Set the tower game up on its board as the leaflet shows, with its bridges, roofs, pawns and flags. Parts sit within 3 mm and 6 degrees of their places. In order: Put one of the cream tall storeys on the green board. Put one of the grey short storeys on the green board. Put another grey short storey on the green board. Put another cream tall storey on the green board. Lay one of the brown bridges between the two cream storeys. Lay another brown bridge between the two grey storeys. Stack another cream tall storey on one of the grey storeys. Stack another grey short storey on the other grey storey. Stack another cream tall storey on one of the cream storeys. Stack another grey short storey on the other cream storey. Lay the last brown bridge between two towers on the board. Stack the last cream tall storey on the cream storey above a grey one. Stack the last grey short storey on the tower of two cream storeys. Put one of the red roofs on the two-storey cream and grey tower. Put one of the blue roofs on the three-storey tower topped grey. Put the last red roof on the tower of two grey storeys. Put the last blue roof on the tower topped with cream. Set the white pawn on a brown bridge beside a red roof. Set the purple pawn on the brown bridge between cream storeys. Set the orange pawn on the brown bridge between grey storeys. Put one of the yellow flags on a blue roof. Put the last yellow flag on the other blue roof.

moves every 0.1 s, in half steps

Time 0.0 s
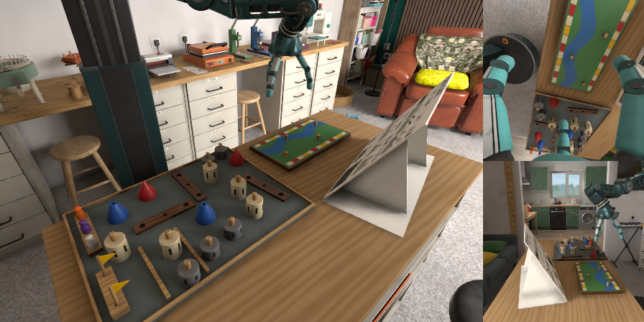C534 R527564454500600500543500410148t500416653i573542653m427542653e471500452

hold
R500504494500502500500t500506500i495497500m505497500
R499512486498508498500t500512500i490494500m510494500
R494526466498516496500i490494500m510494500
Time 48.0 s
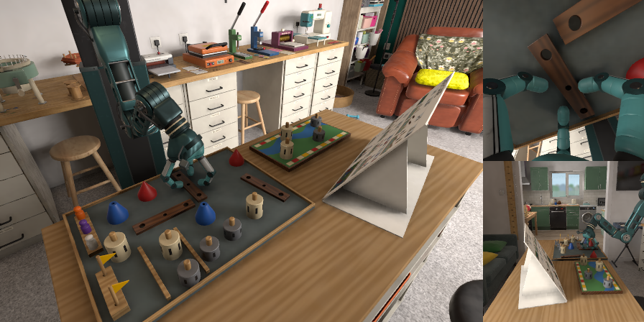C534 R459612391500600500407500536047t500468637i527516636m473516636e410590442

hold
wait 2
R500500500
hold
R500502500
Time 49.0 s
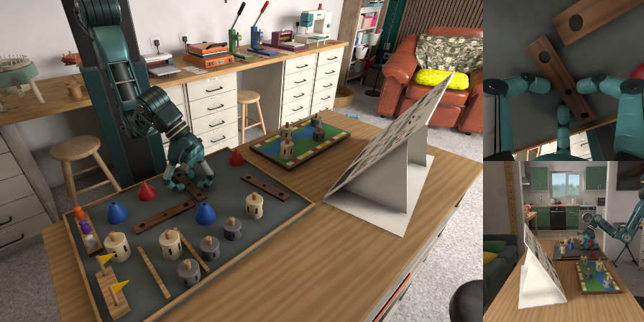C534 R459614391500600499407500536041t500471637i525514636m475514636e410590443

Rt500505500i496498500m504498500
Ri500500501m504498500
R500502500m499500500
Rt500499499i498499499m501499499
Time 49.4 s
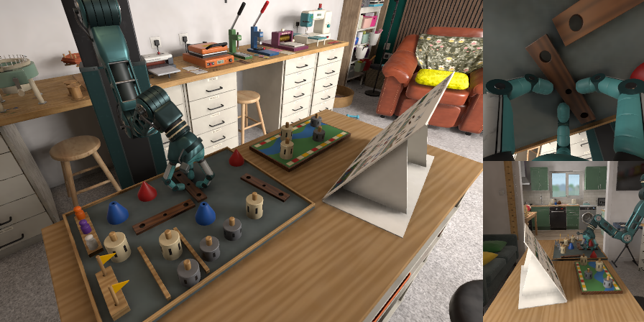C534 R459613391500600499407500536036t500475637i524514637m478513637e410590443

Rt500501498i494496497m504498498
Rt500502498i492496496m506497497
R500504500t500502499i494497498m504497498
hold
R500502500
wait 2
R500488500496498496500
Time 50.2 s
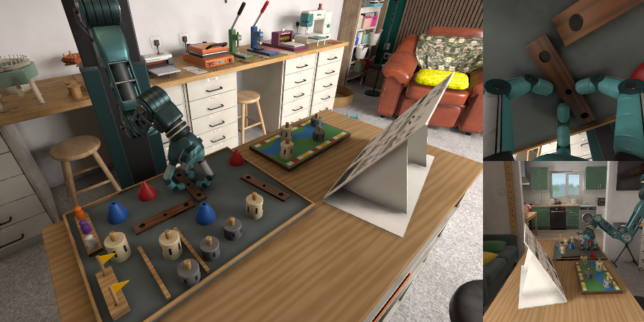C534 R459614391500600499407500536036t500475636i524514636m478513636e410590443

R502474502490494490500
R512460505483478487500i494497497
R526452509477460483500
R537456510471446483500
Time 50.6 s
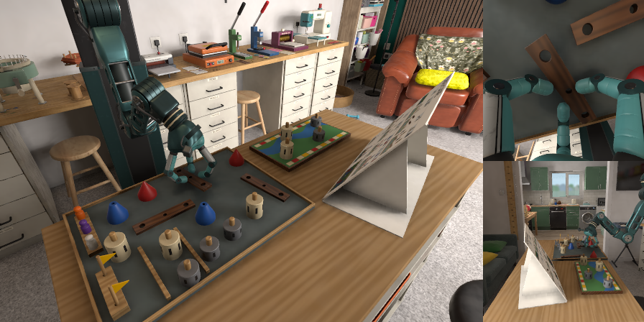C534 R462606391510599488403512519035t500475636i524514637m479512636e408591444

R543466512467436484500t500502499i493496496m504498498
R547474514463432486500
R549478514459432488500
R547482516458434492500
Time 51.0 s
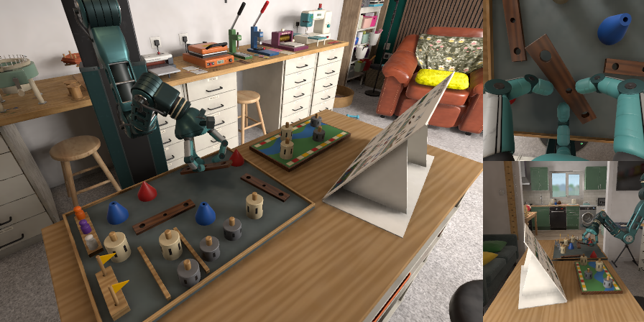C534 R473599394530591472408520467034t500475636i524514637m479512636e408591446

R547484516456436494500
R547484516454438496500
R545486516452438498500
R545486516450438500500
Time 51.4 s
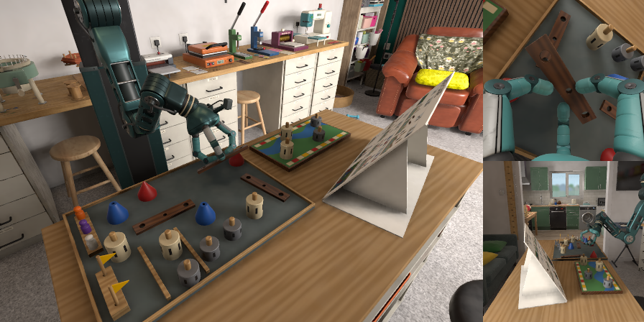C534 R483596397549578460434503425034t500475636i524514637m479512636e410591447

R545486516450440504500
R545488516448442508500
R545490518447442513500
R543490520445446513500
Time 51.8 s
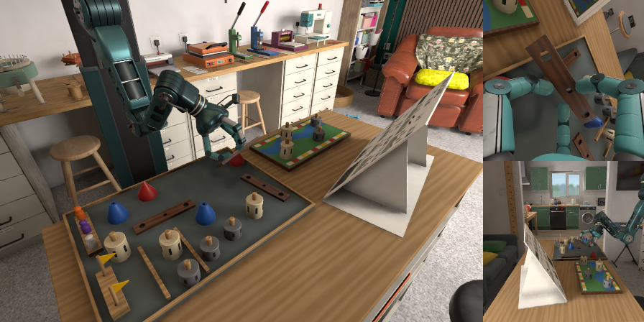C534 R493593401563565458473467409034t500475636i524514637m480512636e415590446

R543488520443448513500
R541490522440450511500
R541492522438452511500
R539494522437454513500
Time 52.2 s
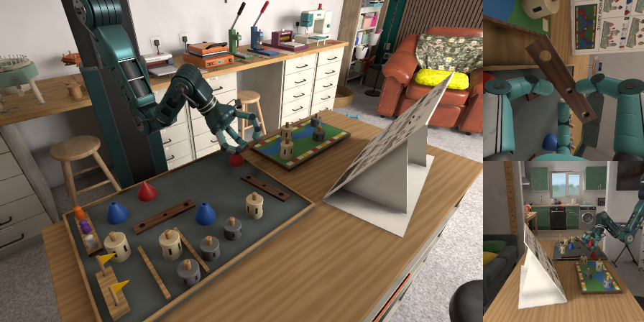C534 R503591405574552457509429430034t500475636i524514637m480512635e419589448

R537492522437456517500
R537492524439458523500
R537492526441458527500
R535492526441458529500
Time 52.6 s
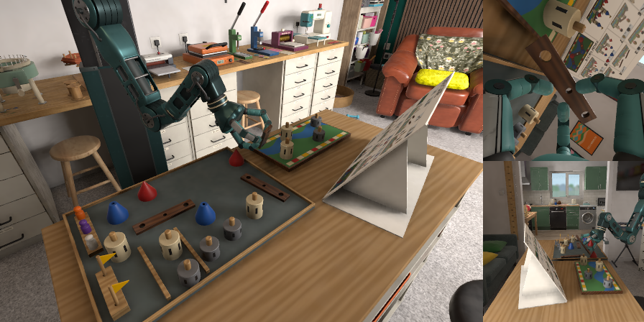C534 R511589410580545461538411475034t500475636i524514637m480512635e425587452

R535494524441458531500
R533494524443458533500
R531492527448456538500
R529494527454456544500
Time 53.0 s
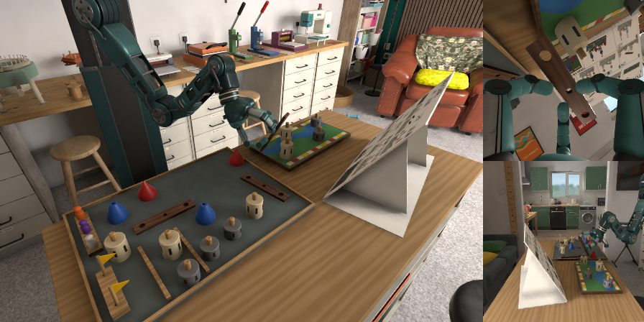C534 R518588416580550467559424527034t500475636i524514637m480512635e432585456

R529492525460456550500
R527494525464454552500
R527494525466450552500
R525496527466446548500
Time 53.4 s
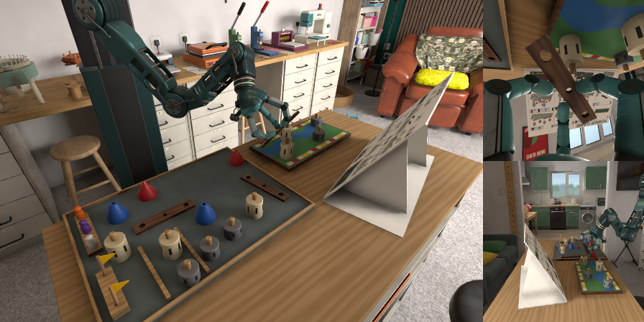C534 R524587422567570477564461566034t500476636i524514637m480512635e443577458

R523496527466444542500
R521498529468440538500
R521498531468438536500
R521500531472436535500
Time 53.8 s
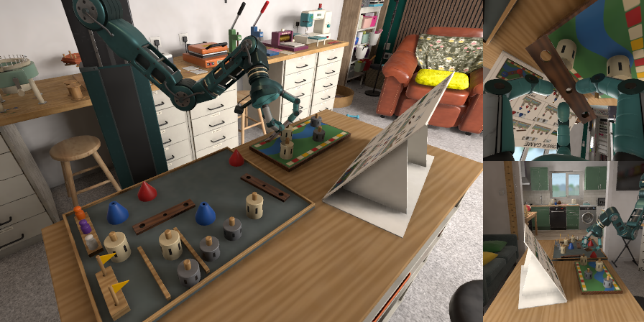C534 R528587427554582484539492592034t500476636i524514637m480512635e449573461

R521502531476434535500
R519502527482436537500
R517504525488442539500
R513506521494452536500t500501499i494497497m502499499
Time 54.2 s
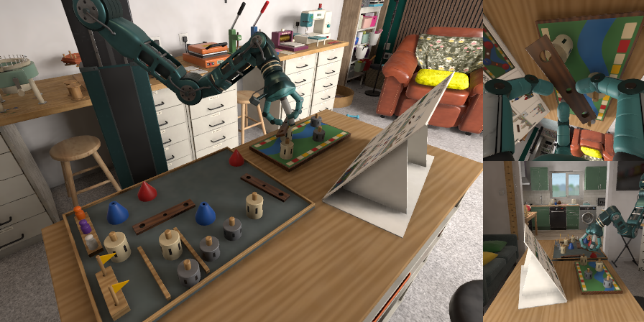C534 R532588434532594492486513598034t500476636i524514637m480512635e454568463

R511508516500462534500t500500499i495497497
R508512510504474532500
R506516506505482530500
R502516504505490524500
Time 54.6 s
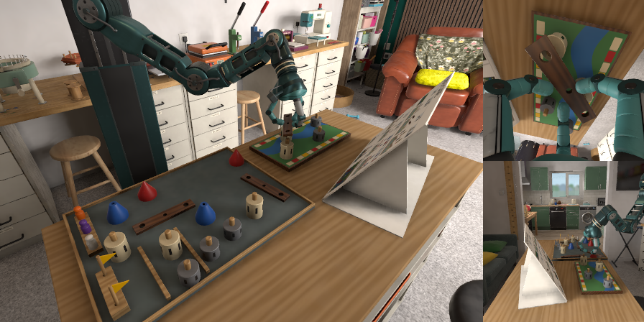C534 R533591437509600498463505593034t500475635i524514637m480512635e461559461

R500512500505498518500i494497497
R500508500502500510500i495497497
R500506500
R500504500
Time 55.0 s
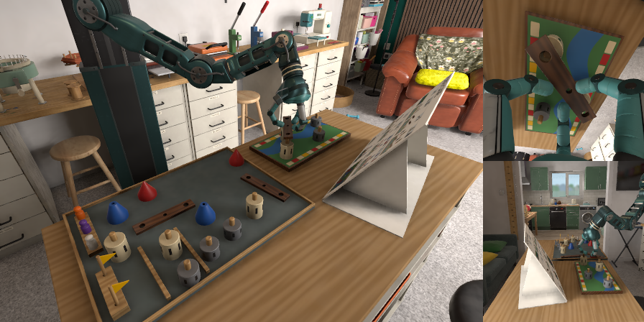C534 R533593437500600500461500592034t500475635i524514637m480512635e463554461

hold
hold
R500500500500502502500
R502500500500504504500
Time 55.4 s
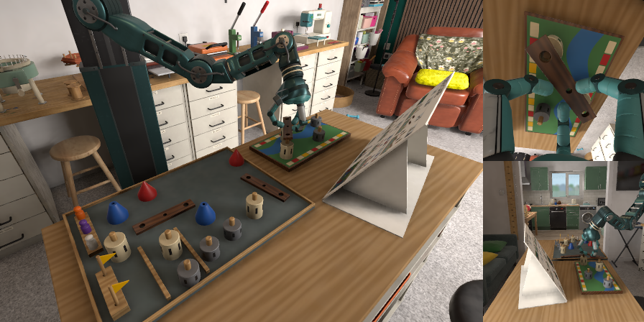C534 R533593437500600500462500593034t500475635i524514637m480512635e464554461

R502502500498504502500
R500506500
R500508500500502500500
R500508498
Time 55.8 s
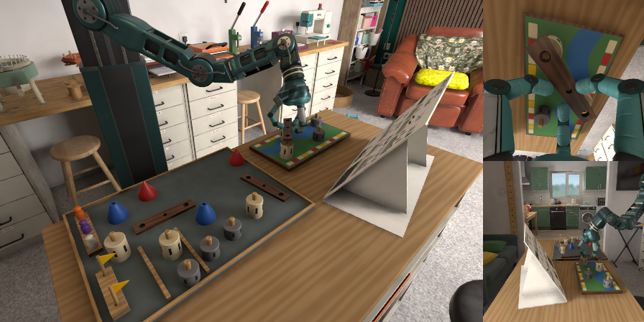C534 R534595437499600500464500593034t500475635i524514637m480512635e464553461

R500510498
R498510500
R500510500
R500510500
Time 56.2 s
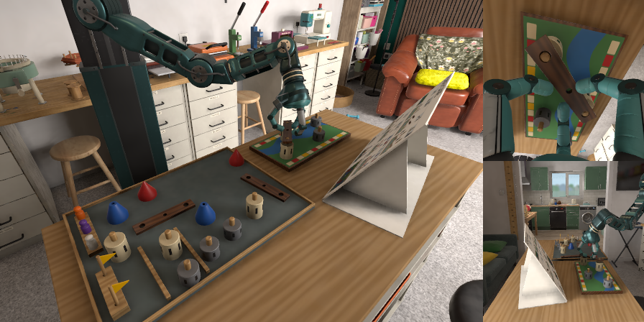C534 R534597437499600500464500593034t500475635i524514637m480512635e464554461

R500510500
R500510500
R500510500
R500508500
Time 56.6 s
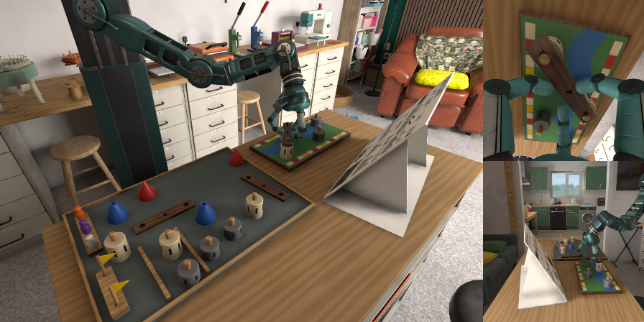C534 R534599437499600500464500593034t500475635i524514637m480512635e464554461

R500510500
R498512500t500501500
R500500500i494496498m503498499
R500498500m503498498
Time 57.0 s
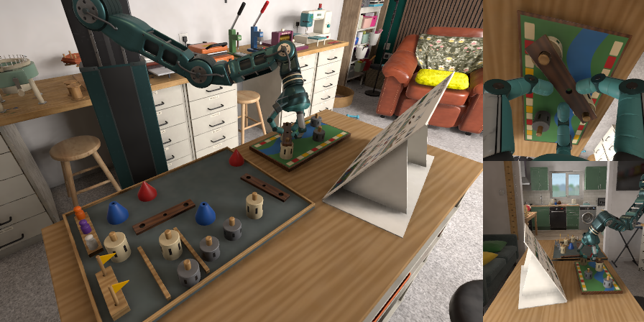C534 R534599437499600500464500593034t500475635i524514636m480512636e464554461

hold
hold
hold
hold
hold
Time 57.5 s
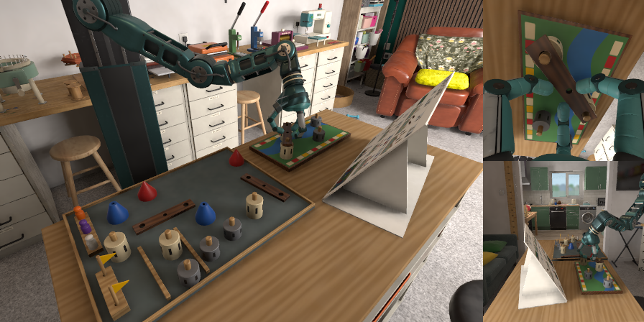C534 R534599437499600500464500593034t500475635i524514637m480512635e464554461

Rt500499500i496498498m500500499
Rt500495501i500500499m496503500
Rt500493502i503502500m492504501
Rt500493501i504502500m492505501
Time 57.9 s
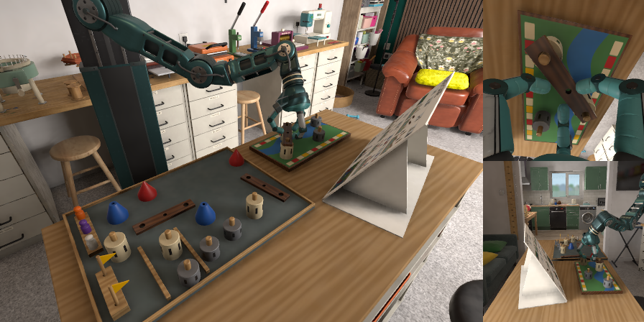C534 R534599437499600500464500593042t500470637i525514636m475514636e464554461

Rm495503501
R500496500
R498486500
R496474498
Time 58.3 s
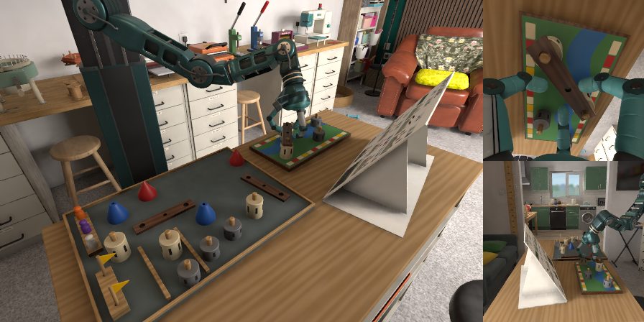C534 R534598437499600500464500593048t500467636i528516637m472516636e464554461

R485466487500504500500
R469464469500508500500t500501500
R443468447500514500500
R423474428500520500500
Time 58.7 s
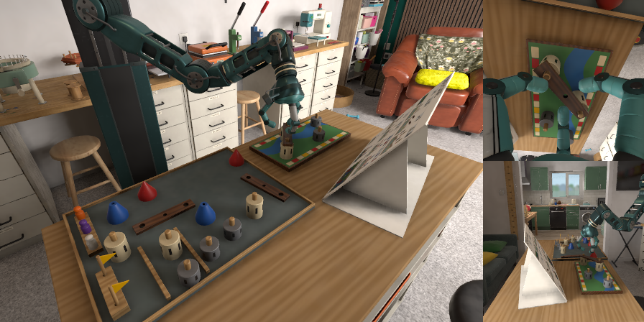C534 R527591431500600500469500595048t500468636i528516637m472516636e461557458

R410484418500522502500
R406488412500524502500
R406492412500526502500
R406494412500526502500
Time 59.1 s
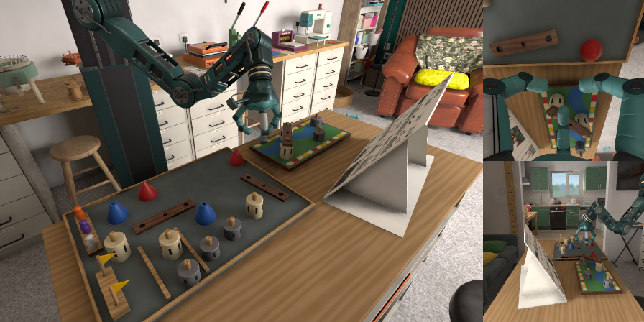C534 R505587410500600500489500599048t500468636i528516637m472516636e453566448

R406496412500524502500
R404498410500524500500
R404500410500524500500
R406500412500524502500
